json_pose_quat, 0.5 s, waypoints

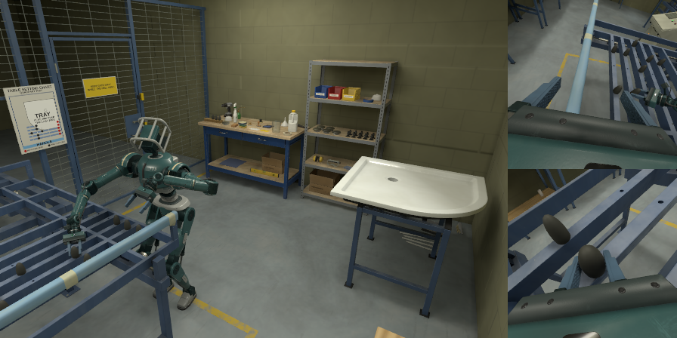R 672 -51 26, 52 63 -57, 77 -64 -1, 40. L 493 278 319, 85 -9 -52, -10 -99 1, 110. Base. Camera 1512 1528 1141, -82 -43 -37, -46 89 0
{"right": {"position": [0.672, -0.051, 0.026], "rotation": [0.201, -0.804, -0.374, -0.417], "gripper": 0.040}, "left": {"position": [0.493, 0.278, 0.319], "rotation": [0.029, 0.872, -0.043, 0.487], "gripper": 0.110}, "base": [0.000, 0.000, 0.000]}

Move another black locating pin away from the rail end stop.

{"right": {"position": [0.648, -0.061, 0.079], "rotation": [0.203, -0.803, -0.377, -0.415], "gripper": 0.001}, "left": {"position": [0.492, 0.278, 0.319]}, "base": [0.000, 0.000, -0.001]}
